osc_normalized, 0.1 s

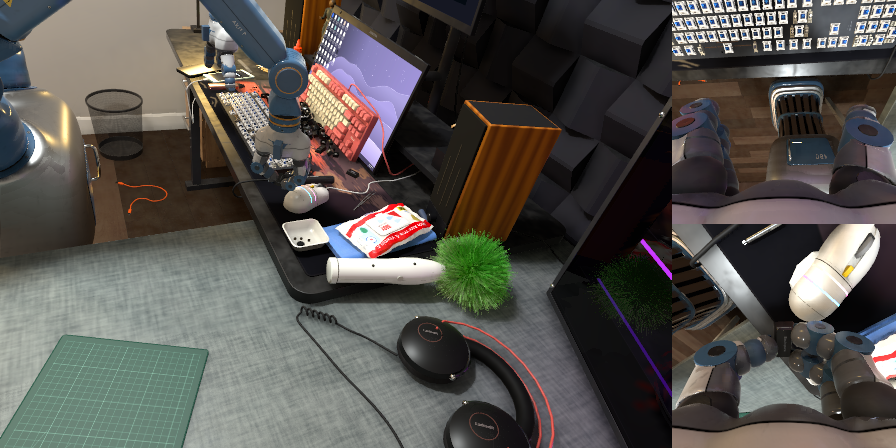R 530 -243 79, 3 -1 -100, 82 -57 3, 10, tips 0 -17 108, 15 15 109, -15 15 110. L 494 85 176, 0 0 -100, 0 -100 0, 115, tips 0 72 116, 15 -71 117, -15 -71 117. Camera 215 -976 583, 43 67 -60, 89 -43 16

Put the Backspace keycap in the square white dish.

[0.010, -0.050, 0.000, -0.001, -0.001, -0.107, 1.00, 0.000, 0.000, 0.000, 0.000, 0.000, 0.000, 0.000, 0.000, 0.000, 0.000, 0.000, 0.000, 0.000, 0.000, 0.000, -1.00, 0.000, 0.000, 0.000, 0.000, 0.000, 0.000, 0.000, 0.000, 0.000]
